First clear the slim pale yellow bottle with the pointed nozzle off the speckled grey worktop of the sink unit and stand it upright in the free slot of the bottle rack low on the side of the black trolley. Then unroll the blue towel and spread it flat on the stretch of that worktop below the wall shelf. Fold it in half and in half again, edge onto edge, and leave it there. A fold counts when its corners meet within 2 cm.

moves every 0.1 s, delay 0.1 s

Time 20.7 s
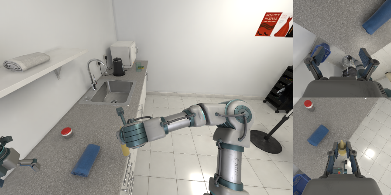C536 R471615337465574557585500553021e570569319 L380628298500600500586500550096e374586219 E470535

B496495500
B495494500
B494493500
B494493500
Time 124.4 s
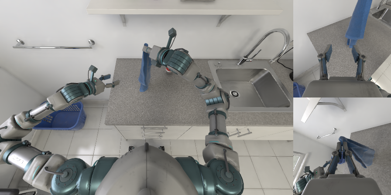C561 R499594369447536577576561523002e586628319 L452632353556545570579498438060e360620266 E500560

R498498502493511509500 L510525492505506498500
R499498502493511509500 L510524492504507498500
R499498502493511510500 L507514495
R499498502492511510500 L504504498501501499500
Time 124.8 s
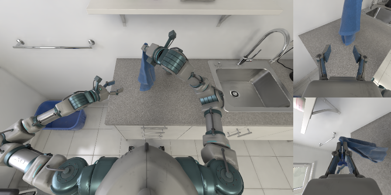C561 R498594370456539581568573501002e579628320 L457644349565538566571500430066e359623263 E500560

R499498502492511509500
R499497501493512509500
R498498501493512510500 L501498498
R499498502493511510500
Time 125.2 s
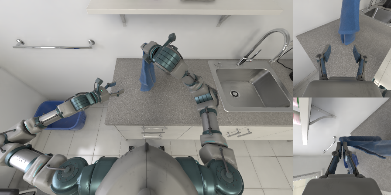C561 R497594372465543583555581482002e572628322 L457646349566537566571500429066e360624263 E500560

R499498502493511509500
R499498502492511509500
R499498501493511509500
R499498501493511509500e486494502
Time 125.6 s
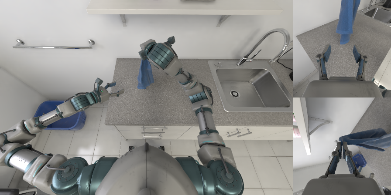C561 R496594373472548583539585464002e565627323 L457646349566537566571500429066e360624263 E500560

R499498501493511510500 Le500496502
R499498502492511510500
R499498502493511509500
R499498501493511509500
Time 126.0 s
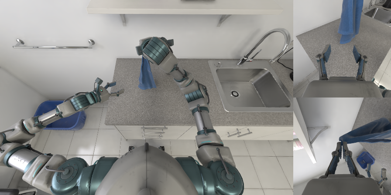C561 R494594374479554581520584450002e559624324 L458645349566537566571500429066e360622263 E500560

R498498501493511509500
R498498501493511510500
R499498501493511510500
R499498501493511509500
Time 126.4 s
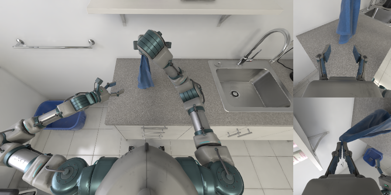C561 R493594375484560578500579439002e552622324 L458645349566537566571500429066e360622263 E500560

R500498500496507505500
hold
hold
hold
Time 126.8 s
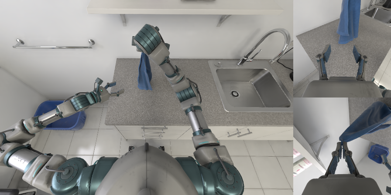C561 R493593376487564576487575435002e549621323 L458645349566537566571500429066e360623263 E500560

hold
R502498499 L503498499
R503498499
L503499499
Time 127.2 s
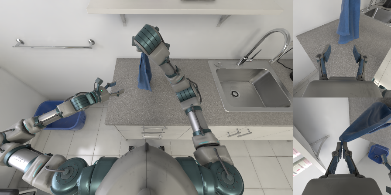C561 R493593376487564576487575435002e549621323 L458645349566537566571500429066e360623264 E500560

L502499499
hold
hold
hold
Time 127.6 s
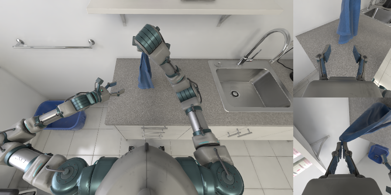C561 R493593376487564576488575435002e549621323 L458645349566537566571500429066e360623264 E500560

hold
hold
hold
hold
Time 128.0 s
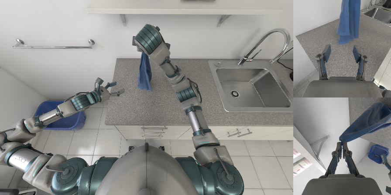C561 R493593376487564576488575435002e549621323 L458645349566537566571500429066e360623264 E500560

hold
hold
hold
hold
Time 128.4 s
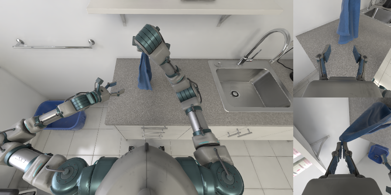C561 R493593376487564576488575435002e549621323 L458645349566537566571500429066e360623264 E500560

hold
hold
hold
hold
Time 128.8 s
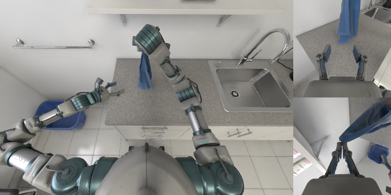C561 R493593376487564576488575435002e549621323 L458645349566537566571500429066e360623264 E500560

hold
hold
hold
hold
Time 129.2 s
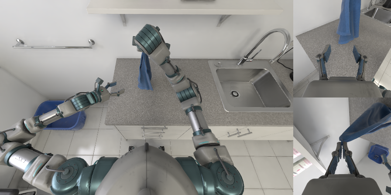C561 R493593376487564576488575435002e549621323 L458645349566537566571500429066e360623264 E500560

hold
hold
hold
hold
hold
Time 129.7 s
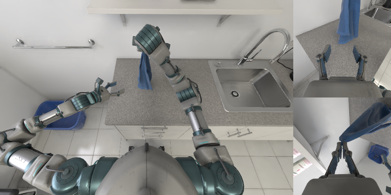C561 R493593376487564576488575435002e549621323 L458645349566537566571500429066e360623264 E500560

hold
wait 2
L514504498500494501489e508519514
L527508499501486500479
L532509500501482499500
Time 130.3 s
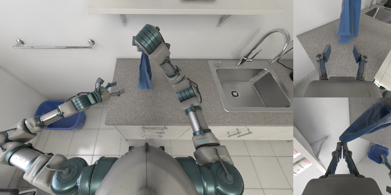C561 R493593376487564576488575435002e549621324 L460646349563538567573500431066e361626266 E500560

L532507500502482498476
L532507499502482499500
L530507499502481499500
L524506502501481499500
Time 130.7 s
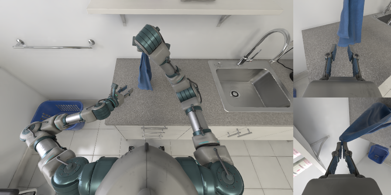C561 R493594376487564576488575435002e549621323 L472650349547535581586500450034e374645283 E500560

L516504507500481500500
L512503510500481500500e544519528
L511503511500481500500e544515525
L511503510500481500500e545513521
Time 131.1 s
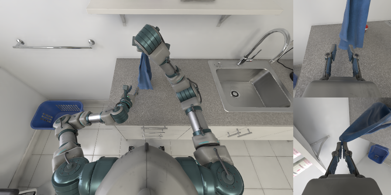C561 R493594376487564576487575435002e548621323 L480653352520534592598499479034e394658297 E500560

L510502510500482501500e543510518
L508503511500488501500e528505511
L506504513e512501505
L503504515e502499502
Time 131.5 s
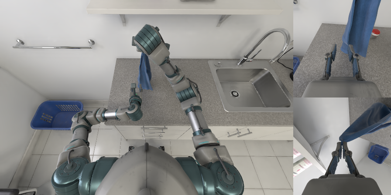C561 R493594376487564576487575435002e548621323 L484655357498534594600500503034e411662304 E500560

L503505515e501499501
L504504515
L504504514500500500490
L501502508
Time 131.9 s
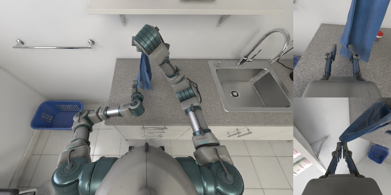C561 R493594376487564576488575435002e548621323 L485658364497534594600500503034e412662305 E500560

L498500502
hold
hold
L501498499
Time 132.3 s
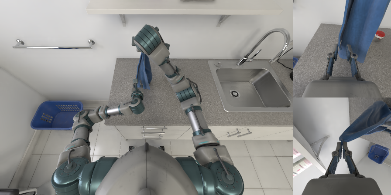C561 R493594376487564576488575435002e548621323 L485659367497534594600500504024e412662304 E500560

L501498499500500500490
L500498499
hold
hold
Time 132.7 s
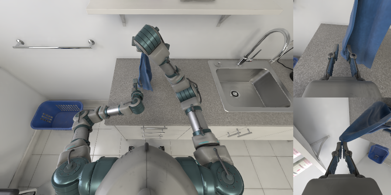C561 R493594376487564576488575435002e548621323 L485659367497534594600500504015e411662304 E500560

L501499499500500500486
hold
hold
hold
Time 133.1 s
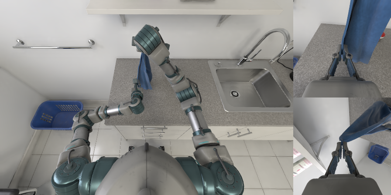C561 R493594376487564576488575435002e548621323 L485659367497534594600500504003e411662304 E500560

hold
hold
hold
hold
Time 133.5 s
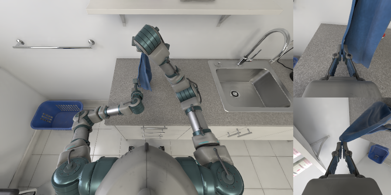C561 R493594376487564576488575435002e548621323 L485659367497534594600500504003e411662304 E500560

hold
hold
hold
hold
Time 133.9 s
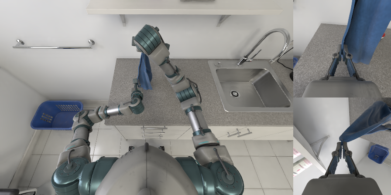C561 R493594376487564576488575435002e548621323 L485659367497534594600500504003e411662304 E500560

hold
hold
hold
hold
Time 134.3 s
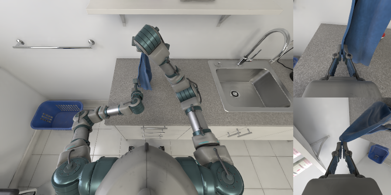C561 R493594376487564576488575435002e548621323 L485659367497534594600500504003e411662304 E500560

hold
hold
hold
hold
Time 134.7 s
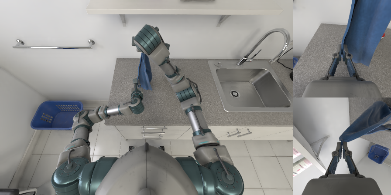C561 R493594376487564576488575435002e548621323 L485659367497534594600500504003e411662304 E500560

hold
hold
hold
hold
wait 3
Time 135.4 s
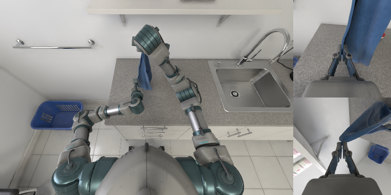C561 R493594376487564576488575435002e548621323 L485659367497534594600500504003e411662304 E500560

R505499500501495496500 L499493501500503503500
R509500503502489491500 L496489504499505505500
R511500504503487488500 L495487506498506506500
R510500503503487488500 L496487506498507506500
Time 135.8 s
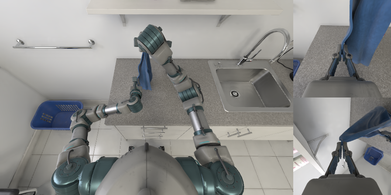C561 R495594377485564576501577436002e551622324 L483656368499535594600504499003e410660305 E500560

R510499503503488488500 L496487505498507507500
R510499503504488488500 L495487505499506507500
R510500503504487488500e520499500 L496487505499506506500
R511500503503487488500 L496487506498507506500e488483503
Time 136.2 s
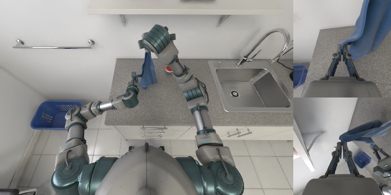C561 R498595379482562576526577443002e557621324 L481651371505538593598514489003e405654306 E500560

R511499504503487489500 L496488506498507507500
R510500504503487488500 L495487505498506507500
R510500503504487488500 L495487505499506506500
R510499503504487488500 L495487505499507506500
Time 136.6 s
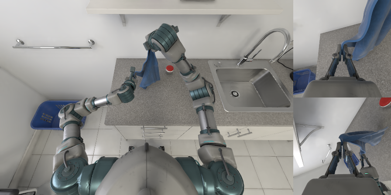C561 R502595381479563575547574452002e565620323 L479647373509541591596522481003e400647307 E500560

R510500503503487488500 L495487505498507506500
R510500503503488488500 L496487505498506506500
R510500503504488488500 L496487506498506506500
R510500503504487489500 L496488505499506506500
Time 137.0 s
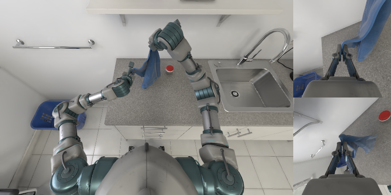C561 R506596383475563574570564469002e571619323 L477642377514544588591530470003e397642307 E500560

R510500503503487488500 L495488505499507507500
R510500503503487488500 L495487505498507507500
R509499503504487488500 L495487505498506506500
R510499503504488488500 L496487505499506506500
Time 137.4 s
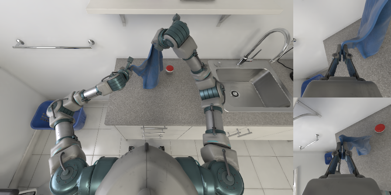C561 R510596385472564572584552487002e576618322 L474637380518548586584537461003e394636307 E500560

R510500503504488488500 L496487505499506506500
R510500503503487489500 L495487505498506506500
R510500504503487488500 L495488505498507507500e497484501
R510500504503487488500 L496487505498507507500
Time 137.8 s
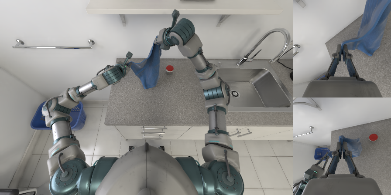C561 R514597387470565569593537506002e580617321 L472632382521552583577543453003e392631307 E500560

R509500503504487488500 L497486505499507506500
R508500503504487487500 L497486506499507506500
R508500503504487487500 L497487505498506507500
R508500504504486487500 L498486505498506507500
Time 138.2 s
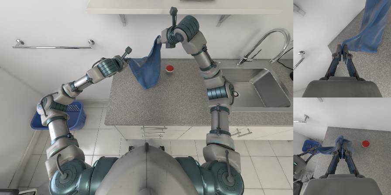C561 R517598389469567567595518526002e584615320 L470627385524556579567549444003e391625307 E500560

R507500504504487488500 L498487505498507506500
R507500503504487488500 L498487506499507506500
R507500503503487488500 L498487505499506506500
R507499503503488488500 L499488504498506506500
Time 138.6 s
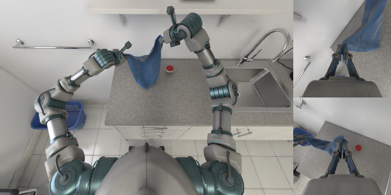C561 R520598392468569564589499545002e586613319 L469622388526561575557553437003e392620308 E500560

R507499503504488488500 L498488505499506507500
R507500502504488489500 L498488505499506507500
R507500502503488489500 L498488505499506506500
R506500503503488489500 L498488504498506505500
